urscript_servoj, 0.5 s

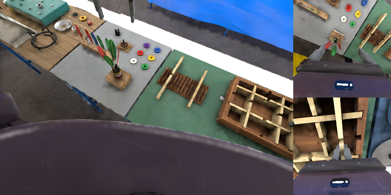R joints 88 79 -119 56 -63 16 93, 366 -671 56, 0 0 -100, -37 -93 0, 12. L joints 130 23 -126 75 -83 40 133, 564 196 365, 0 0 -100, 0 -100 0, 110. Torso joints 817. Base. Camera 116 7 660, 42 7 -91, 17 -99 0
servoj([1.5290, 1.3749, -2.0781, 0.9838, -1.0925, 0.2831, 1.6307]) # right
rq_move(228) # right
servoj([2.2730, 0.4031, -2.2028, 1.3131, -1.4550, 0.6903, 2.3134]) # left
rq_move(0) # left
set_torso([0.817])
set_base([0.000, 0.000, 0.0000])

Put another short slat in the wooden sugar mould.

servoj([1.4974, 1.3584, -2.0809, 0.9643, -1.0626, 0.3025, 1.6388]) # right
rq_move(255) # right
servoj([2.2727, 0.4013, -2.2027, 1.3120, -1.4553, 0.6908, 2.3137]) # left
set_base([0.000, 0.000, -0.0004])
